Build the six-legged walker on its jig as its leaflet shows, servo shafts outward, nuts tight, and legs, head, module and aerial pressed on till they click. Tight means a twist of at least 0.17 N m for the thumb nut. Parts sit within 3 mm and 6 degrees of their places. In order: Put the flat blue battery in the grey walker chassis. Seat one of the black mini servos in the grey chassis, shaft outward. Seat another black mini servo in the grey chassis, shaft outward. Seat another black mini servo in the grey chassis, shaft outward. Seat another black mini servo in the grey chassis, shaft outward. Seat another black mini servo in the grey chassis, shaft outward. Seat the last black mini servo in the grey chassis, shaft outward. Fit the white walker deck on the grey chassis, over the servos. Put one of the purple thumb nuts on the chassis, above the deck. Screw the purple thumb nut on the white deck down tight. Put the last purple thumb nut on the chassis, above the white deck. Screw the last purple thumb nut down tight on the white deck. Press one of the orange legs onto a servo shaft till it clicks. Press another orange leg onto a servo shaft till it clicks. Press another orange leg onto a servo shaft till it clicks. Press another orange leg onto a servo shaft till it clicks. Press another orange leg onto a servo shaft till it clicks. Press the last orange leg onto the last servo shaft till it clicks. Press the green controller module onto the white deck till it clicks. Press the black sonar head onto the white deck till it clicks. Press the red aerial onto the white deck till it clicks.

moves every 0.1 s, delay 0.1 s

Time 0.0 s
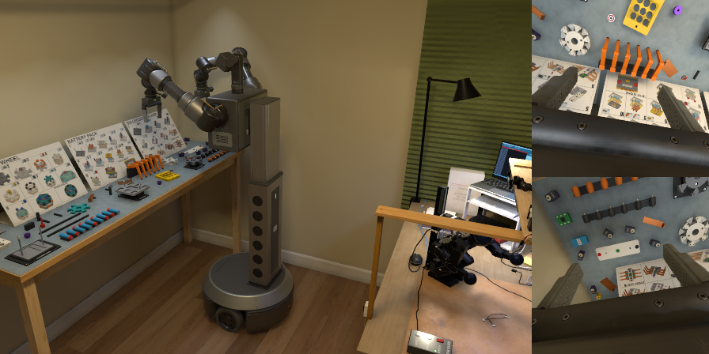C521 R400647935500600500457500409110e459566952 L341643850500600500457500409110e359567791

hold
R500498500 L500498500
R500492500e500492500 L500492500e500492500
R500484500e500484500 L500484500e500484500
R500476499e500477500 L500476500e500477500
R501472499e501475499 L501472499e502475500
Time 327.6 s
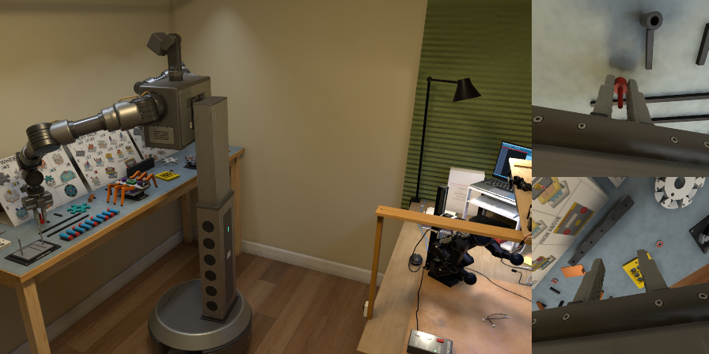C521 R330674855500600500583500556045e374580888 L256714674500600500569500573017e293608640

L512444519499497499500
L521460535499496499500e494476509
L529477549500495499500
L535491557500494499500
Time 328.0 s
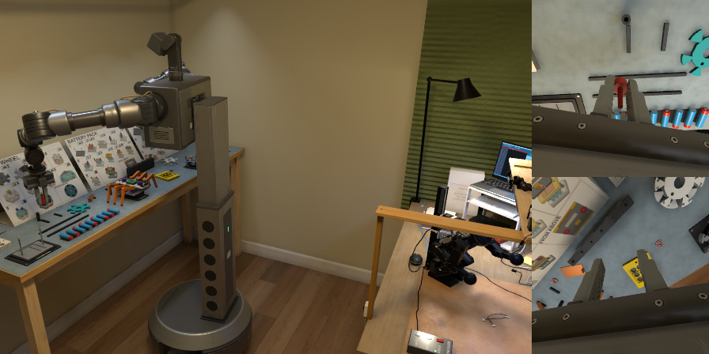C521 R330674855500600500583500556045e374580888 L260692681499600500566500575017e293596637

L535497557500494499500
L535500557500494500500
L535499557500494500500e486496549
L535499557500494500500e488493553
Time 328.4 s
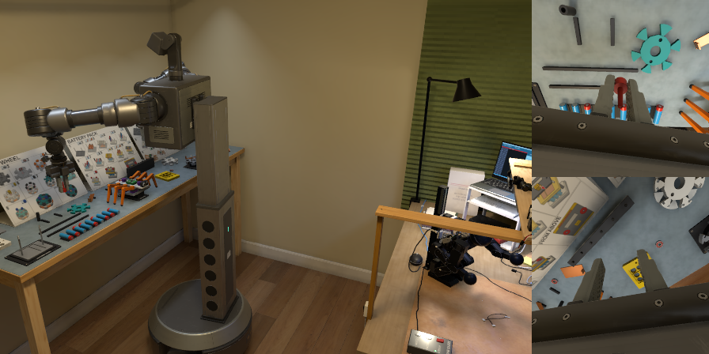C521 R330674855500600500583500556045e374580888 L276690707500600500558500581017e286597656

L535498558500494499500e491496556
L536499558500494499500e495497557
L535500557500494500500e498497563
L535499556500495500500e502499563
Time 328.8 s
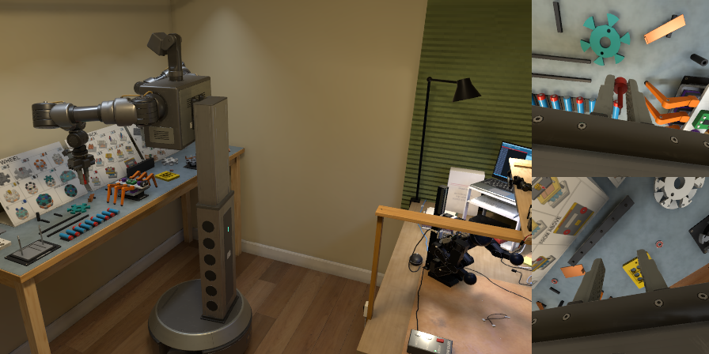C521 R330674855500600500583500556045e374580888 L289690728500600500552500586017e284595673

L536499557501495500500e507503561
L535499557501495500500e511501560
L534503556501496500500e516497565
L531515549500497500500e519506558
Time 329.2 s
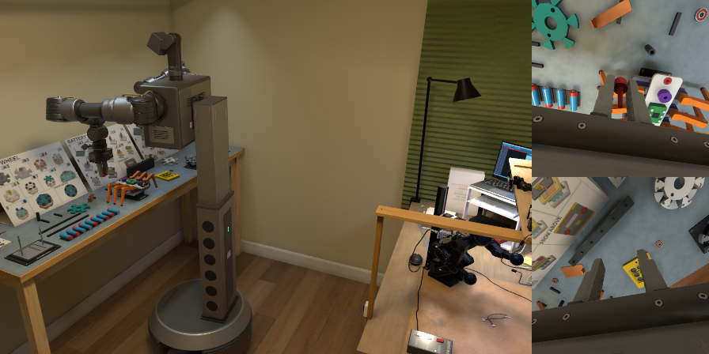C521 R330674855500600500583500556045e374580888 L305690754500600500545500589017e288595705

L525521542500498500500
L516527524
L506522509
L500513500
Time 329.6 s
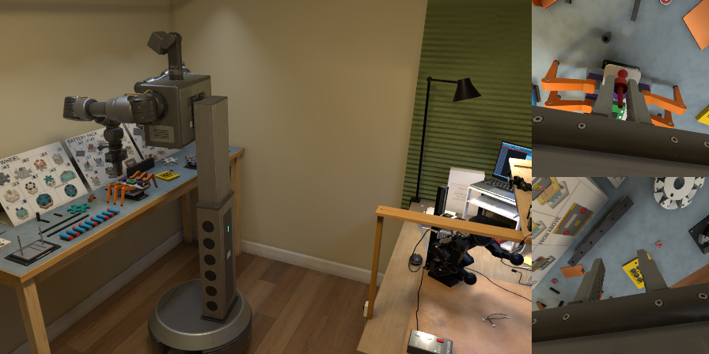C521 R330674855500600500583500556045e374580888 L313697768500600499542501591017e293600718

hold
hold
hold
hold
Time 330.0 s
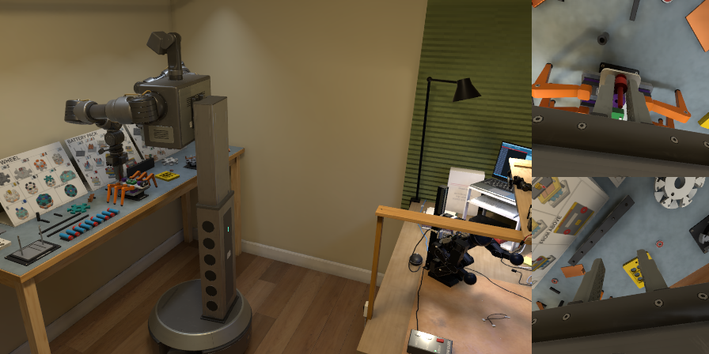C521 R330674855500600500583500556045e374580888 L313701768500600500543500590017e294603719

hold
hold
L499500499501499500500
L499501500
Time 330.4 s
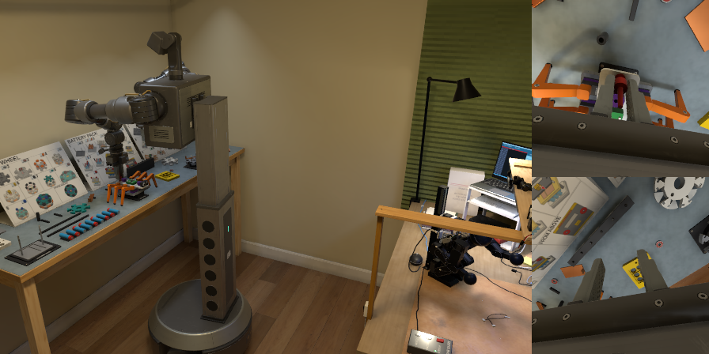C521 R330674855500600500583500556045e374580888 L313700768500600500543500590017e294602719

L500502500
L501503501
L500505500
L500506500
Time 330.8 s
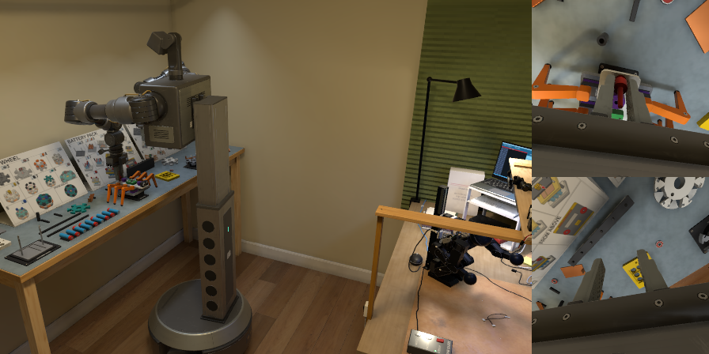C521 R330674855500600500583500556045e374580888 L313701768500600500542500591017e294603718

L500506499
L500505500
L500507500
L500510500
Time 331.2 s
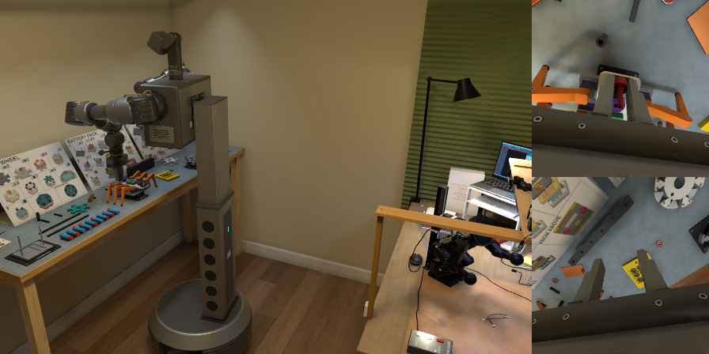C521 R330674855500600500583500556045e374580888 L313703768500600501542499591017e294604718

L500512500
L500511500
hold
L501508499
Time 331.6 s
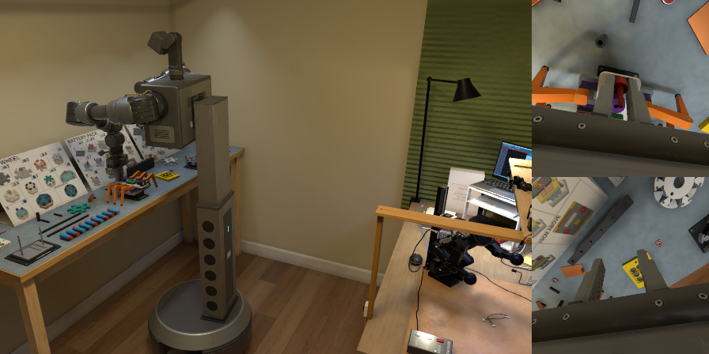C521 R330674855500600500583500556045e374580888 L313703768500600500542500591017e294605719

L501505499
L501503499
L501501499
L501500499
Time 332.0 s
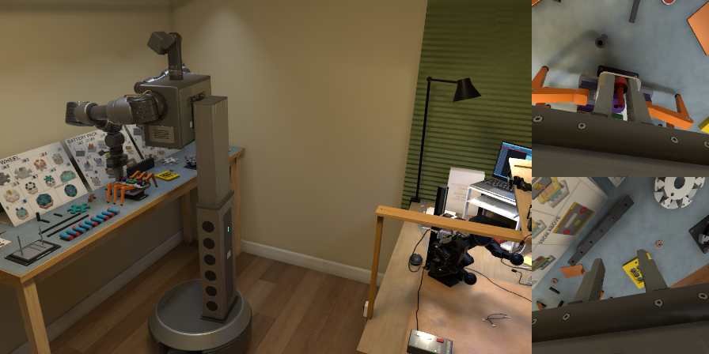C521 R330674855500600500583500556045e374580888 L313703768500600501542500591017e294605718

hold
hold
L500500500500500499510
hold
hold
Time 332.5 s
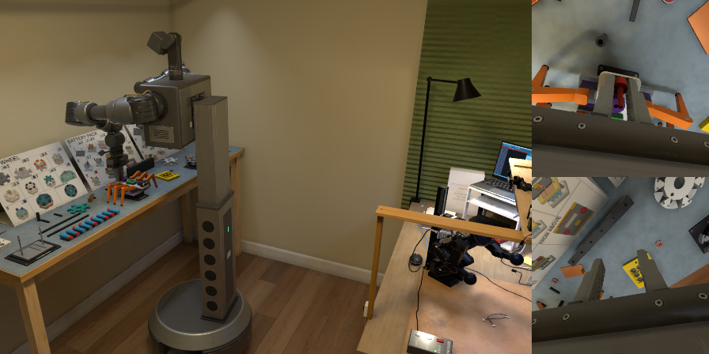C521 R330674855500600500583500556045e374580888 L313703768500600500542500591017e294605718

hold
hold
hold
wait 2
L500492500500500500529
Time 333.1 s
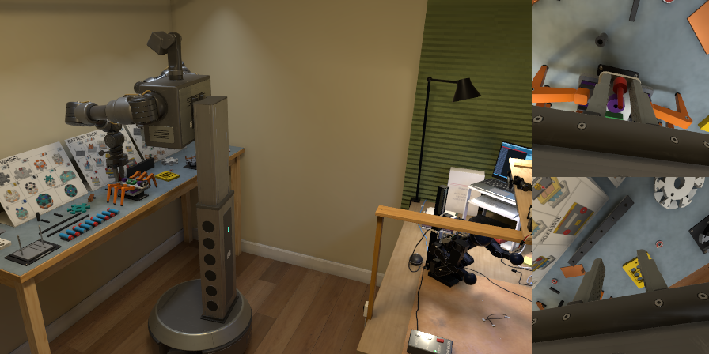C521 R330674855500600500583500556045e374580888 L313703768501600501542499591027e294605718

L500481499
L500463499
L499450496
Re500501500 L495445484e492448485
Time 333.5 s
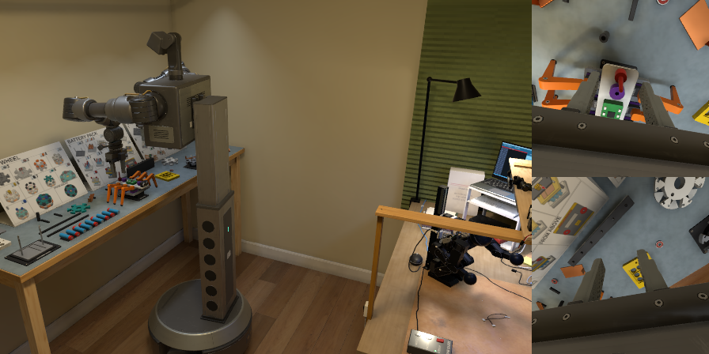C521 R330674855500600500583500556045e374580888 L313690768500600501542499591056e292595716

L491450467e489446470
L488461451499500500500e487459456
L486472442e486474444
L485480439e488481439
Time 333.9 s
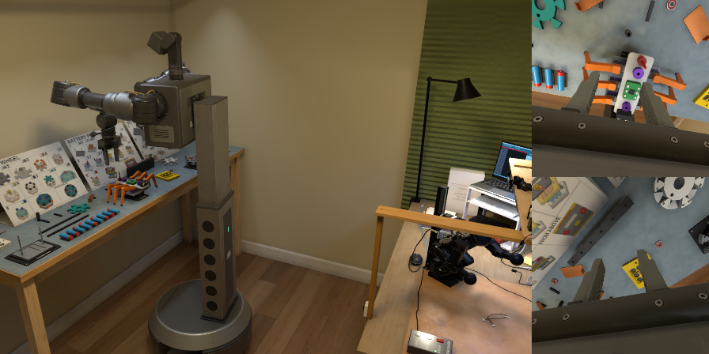C521 R330674855500600500583500556045e374580888 L310674754500600500542500591056e289581706

L485485443e493484443
L489490457
L494493473
L498496488
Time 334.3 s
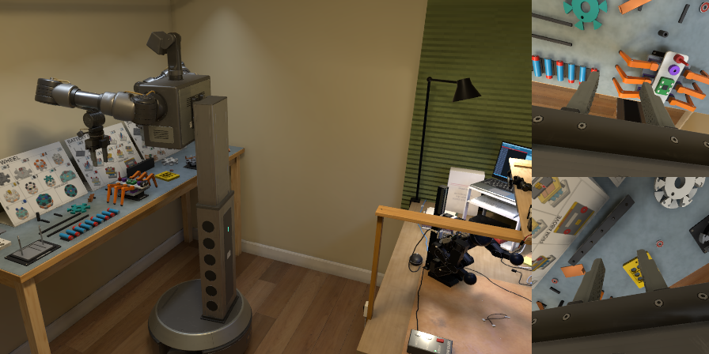C521 R330674855500600500583500556045e374580888 L304669734500600501542499591056e285574684

L499498496
hold
hold
hold
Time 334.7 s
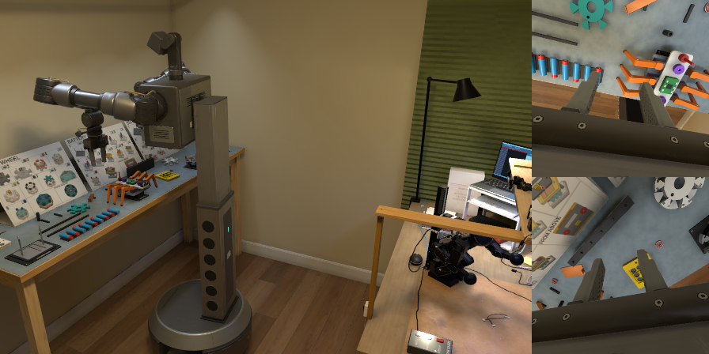C521 R330674855500600500583500556045e374580888 L304668732500600500542500591056e285573680

hold
hold
hold
hold
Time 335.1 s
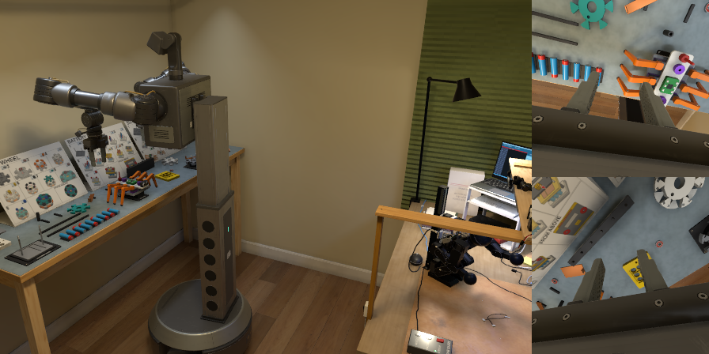C521 R330674855500600500583500556045e374580888 L304668732500600500542500591056e285573680

hold
hold
hold
hold
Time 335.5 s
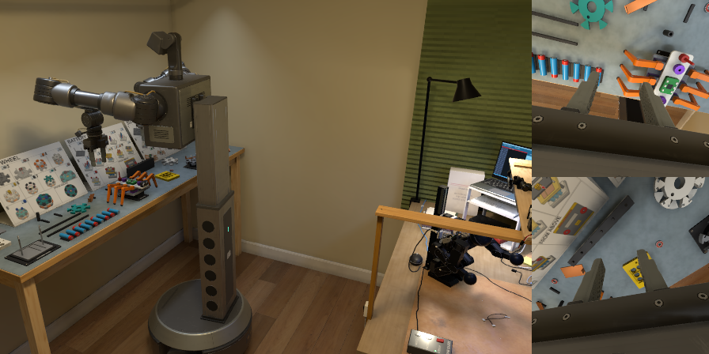C521 R330674855500600500583500556045e374580888 L304668732500600500542500591056e285573680

done
